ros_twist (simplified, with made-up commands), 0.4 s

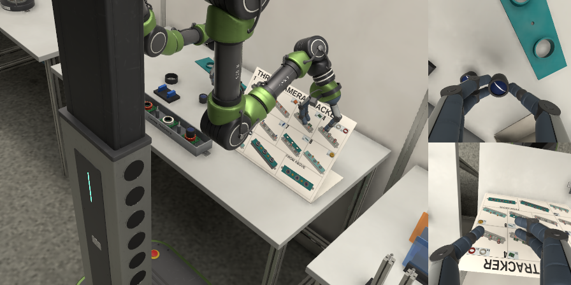R 445 -292 271, 0 0 -100, -22 97 0, 51, tips 0 -35 145, 12 34 146, -12 34 147. L 591 235 86, 0 0 -100, 70 -71 0, 28, tips 0 23 145, 12 -22 146, -12 -22 146. Base. Camera -641 -856 1123, 58 52 -63, 71 -70 8

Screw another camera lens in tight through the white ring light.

right_twist: {linear: {x: -0.001, y: 0.000, z: 0.000}, angular: {x: 0.00, y: 0.00, z: 0.00}}
right_gripper: {position: 0.052}
right_thumb: {thumb_x: 0.000, thumb_y: 0.000, thumb_z: 0.000}
right_index: {index_x: 0.000, index_y: 0.000, index_z: 0.000}
right_middle: {middle_x: 0.000, middle_y: 0.000, middle_z: 0.000}
left_twist: {linear: {x: -0.254, y: -0.103, z: 0.038}, angular: {x: 0.00, y: 0.00, z: -0.17}}
left_gripper: {position: 0.013}
left_thumb: {thumb_x: 0.000, thumb_y: 0.000, thumb_z: 0.000}
left_index: {index_x: 0.000, index_y: 0.000, index_z: 0.000}
left_middle: {middle_x: 0.000, middle_y: 0.000, middle_z: 0.000}
cmd_vel: {linear: {x: 0.000, y: 0.000}, angular: {z: 0.000}}
